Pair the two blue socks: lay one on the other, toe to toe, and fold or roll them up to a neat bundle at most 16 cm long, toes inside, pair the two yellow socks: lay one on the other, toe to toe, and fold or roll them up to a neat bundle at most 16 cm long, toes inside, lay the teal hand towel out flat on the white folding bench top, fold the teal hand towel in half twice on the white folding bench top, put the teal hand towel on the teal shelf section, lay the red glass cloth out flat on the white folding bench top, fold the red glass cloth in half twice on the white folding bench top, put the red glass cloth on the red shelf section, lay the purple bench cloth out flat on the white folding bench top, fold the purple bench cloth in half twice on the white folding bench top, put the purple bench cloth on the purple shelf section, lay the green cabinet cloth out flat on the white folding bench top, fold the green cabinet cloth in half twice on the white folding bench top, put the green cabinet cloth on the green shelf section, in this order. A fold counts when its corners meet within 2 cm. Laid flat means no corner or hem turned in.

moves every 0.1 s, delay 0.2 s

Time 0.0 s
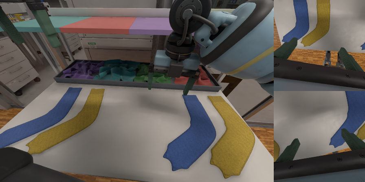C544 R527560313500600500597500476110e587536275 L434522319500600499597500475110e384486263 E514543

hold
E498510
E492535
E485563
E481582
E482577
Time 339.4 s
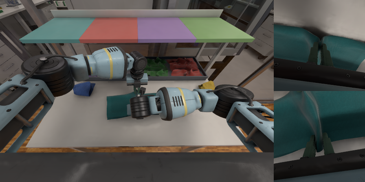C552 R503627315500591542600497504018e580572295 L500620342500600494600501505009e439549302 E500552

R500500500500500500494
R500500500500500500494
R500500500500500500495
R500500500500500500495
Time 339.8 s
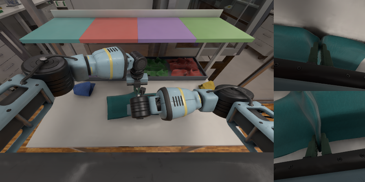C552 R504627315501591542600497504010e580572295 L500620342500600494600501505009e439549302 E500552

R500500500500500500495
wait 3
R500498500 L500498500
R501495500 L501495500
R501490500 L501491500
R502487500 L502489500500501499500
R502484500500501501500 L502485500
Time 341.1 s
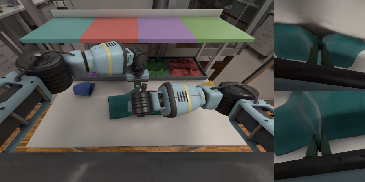C552 R504620315500591542600498503010e581569296 L501614342500600494600500504009e438546303 E500552

R502480500500501501500 L504482500
R504481500 L504482500500501500500
R504479500 L506480500500502500500
R505478499500501501500 L507478500
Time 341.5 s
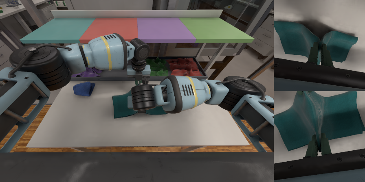C552 R505611315500591542600499502010e582564297 L503606343501600494600499502009e439542303 E500552

R506477499 L507477500500501500500e507485499
R506475500500501500500e505483502 L508475500500501500500
R507474500500501500500e505476503 L508474499500502500500
R507474500500502501500e507472503 L508475499
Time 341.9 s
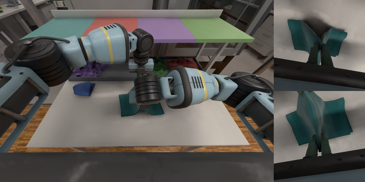C552 R508601315499591542600500501010e584560298 L506597343501600494600500501009e441537302 E500552

R507476499e507476501 L508476499
R507477500e507475500 L509476499500502500500
R507479500500501500500e507474499 L508478500
R506483500500502500500e506481499 L506483500
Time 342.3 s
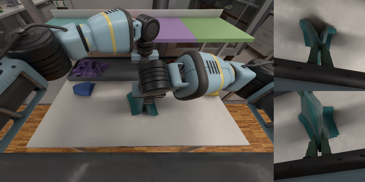C552 R511590315500591542600501499010e587549298 L509586342500600494600500499009e445531302 E500552

R505484500 L505484501500501499500
R503490499 L503491500
R502493500500501501500 L502494500500501500500
L502497500
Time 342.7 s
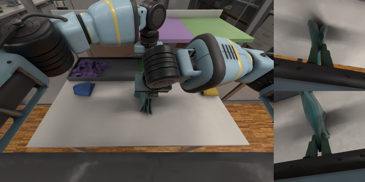C552 R513582315500591542600501498010e589541298 L512578342500600494600499497009e449527301 E500552

hold
hold
hold
hold
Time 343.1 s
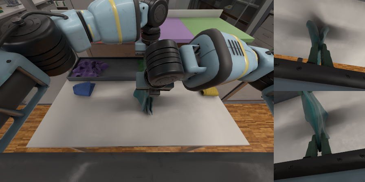C552 R514581315500591542600501497010e590540298 L513576342500600494600499497009e450527300 E500552

hold
hold
hold
hold
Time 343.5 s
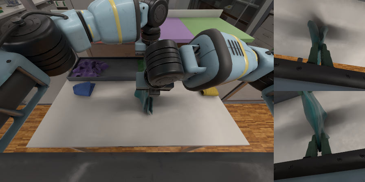C552 R514581315500591542600501497010e590540298 L513576342500600494600499496009e450526300 E500552

hold
hold
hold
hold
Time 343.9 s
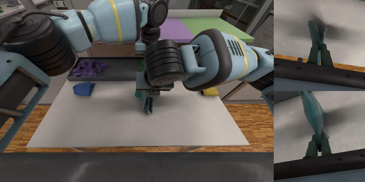C552 R514581315500591542600501497010e590540298 L513576342500600494600499496009e450527300 E500552

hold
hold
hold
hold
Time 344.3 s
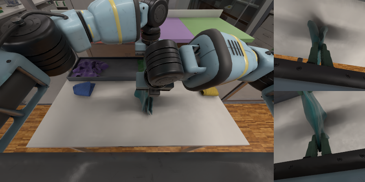C552 R514581315500591542600501497010e590540298 L513576342500600494600499497009e450527300 E500552

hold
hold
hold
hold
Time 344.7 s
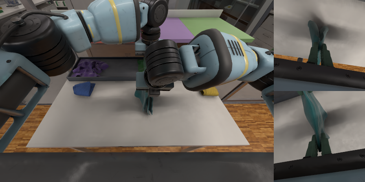C552 R514581315500591542600501497010e590540298 L513576342500600494600499497009e450527300 E500552

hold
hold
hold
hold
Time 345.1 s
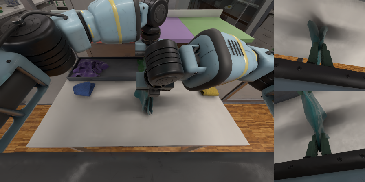C552 R514581315500591542600501497010e590540298 L513576342500600494600499497009e450527300 E500552

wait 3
R499497500 L499497500
R498494501 L498494500
R497490501e497489500 L497490500
R497489501e497484500 L497489500
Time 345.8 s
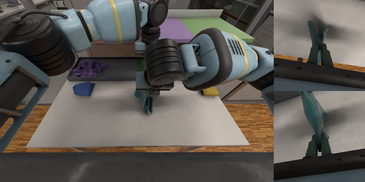C552 R513580315500591542600501497010e590540298 L512575342500600494600499497009e450526300 E500552

R496490501e496484500 L497490500501500500500
R495493500e495488500 L496494500
R493496500500500500500e492491501 L494496500
R491502500500500499500 L490503500
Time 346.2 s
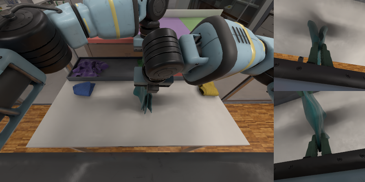C552 R512576315500591542600501497010e589535298 L511571342500600495600500497009e449524300 E500552

R487506501 L487507500499500499500
R483506501500500499500 L484506500
R481509500 L481509500500500498500
R481510499500500499500 L480511500
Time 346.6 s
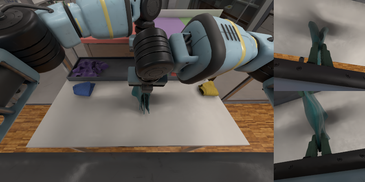C552 R507577315501591542600500498010e584533299 L507572342501600494600499497009e444524300 E500552

R481511500 L480511500500501498500
R481512500500500499500 L481511500
R480513499500500498500 L481513500500500498500e478504499
R480514499501500498500 L480515500
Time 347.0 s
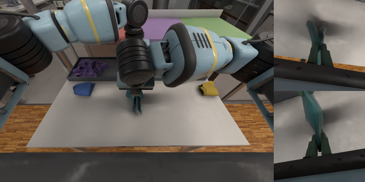C552 R499581315502591542600499498010e575535301 L498577342503600495600496497009e434527301 E500552

R479516500501500498500 L478516500500500497500
R479520499500501498500 L478521500499500497500
R478520500500501498500 L478520501500500497500
R479520500500500497500 L479520501500500498500
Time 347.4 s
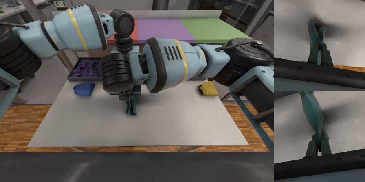C552 R490589316505590542600495498010e565538303 L489585343506600494600493497009e424531301 E500552

R481519500 L481519500500500498500
R484516500500500498500 L483516500500500498500
R488512500 L488512500500500498500
R492507499 L492508500
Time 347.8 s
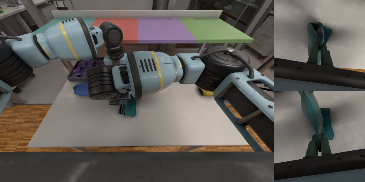C552 R482597316509590542600492497010e554543302 L481593343509599494599490497009e415536300 E500552

R497503499
R499501500
R500500500500500499500
L500500500
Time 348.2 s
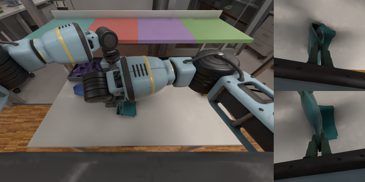C552 R479600316509590542600491497010e550545301 L478596343511599494599489497009e411539299 E500552

hold
hold
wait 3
R501500500 L501500500
R503500500 L503500500 B500502500
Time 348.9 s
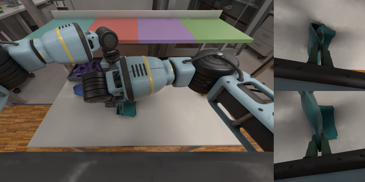C552 R479600316510590542600491497010e550545301 L478596343511599494599489497009e411539299 E500552

R505500500 L505500500 B500504500
R506500500 L506500500 B500507500
R508500500e507496502 L508500500 B500509500
R510500500 L510500500e508496503 B500510500
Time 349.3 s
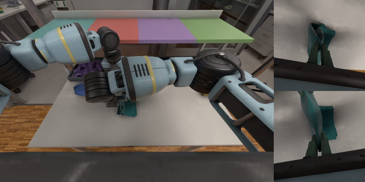C552 R480600316510590542600491497010e551545302 L479596343510599494599489497009e412539299 E500552

R512500500 L511499500 B500511500
R513499500 L514498500 B500513500
R515500501 L515500500 B500514501
R515500500 L515501500 B500515501
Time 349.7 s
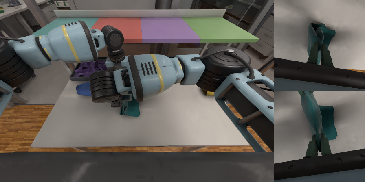C552 R485599315509590542600491497010e555543302 L484595342510599494599489497009e415537300 E500552

R516500500 L516500500 B500516500
R516500500 L516500500 B500516500
R516500500 L516500500 B500516500
R516500500 L516500500 B500516500
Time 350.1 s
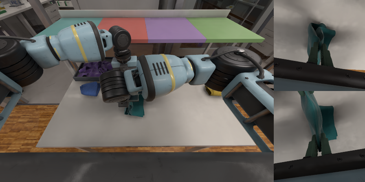C552 R491599315509590542600491497010e562543302 L490595342511599494599489497009e421537301 E500552

R516500500 L516500500 B500515500
R515500500e514496499 L515500500 B500514501
R514500500 L514500500 B500513501
R512500500 L512500500 B500512500
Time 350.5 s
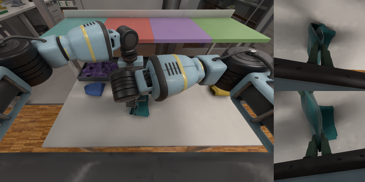C552 R498599315510590542600491497010e569544302 L497595342511599494599489497009e428538302 E500552

R510501500 L510501500500501499500 B500510500
R509500500 L509500500 B500509500
R508500500 L508500500 B500507500
R505500500 L505500500 B500505500
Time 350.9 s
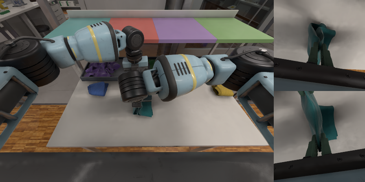C552 R503599315510590542600491497010e574543302 L502595343511599494599489496009e432538303 E500552

R503500500 L503500500
hold
hold
hold
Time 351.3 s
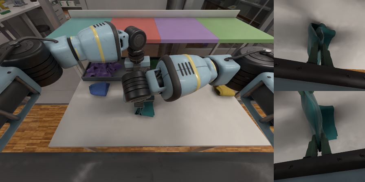C552 R505599315510590542600491497010e576543301 L504595342511599494599489496009e434539303 E500552

L500499500500500500500
hold
L500500500
hold
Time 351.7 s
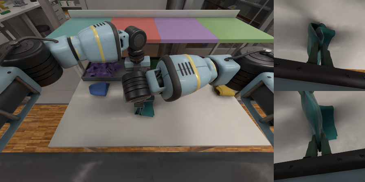C552 R505599315510590542600491497010e576543301 L504595342511599494599489496009e434538303 E500552

hold
hold
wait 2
R498502500 L498502500
R495504500500500499500 L495504500500500499500
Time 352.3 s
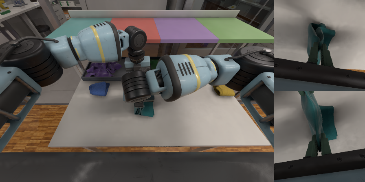C552 R505599315510590542600491497010e576543301 L504595342511599494599489496009e434538303 E500552

R491508500500500498500 L491508500
R487510500 L487511500500500498500
R483513500500500498500 L484514500500500497500
R481514500500500498500 L481515500
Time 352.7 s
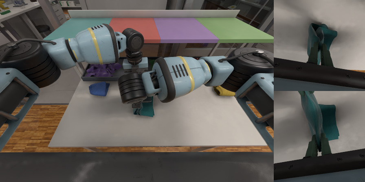C552 R502602315511590542599489498010e573544302 L501598342512599494599488497009e431540303 E500552

R481516499500500497500 L480516500500500498500
R481516499501500497500 L482516500500500497500
R482515500501500497500 L483516499499500497500
R484514500 L484515500500500497500
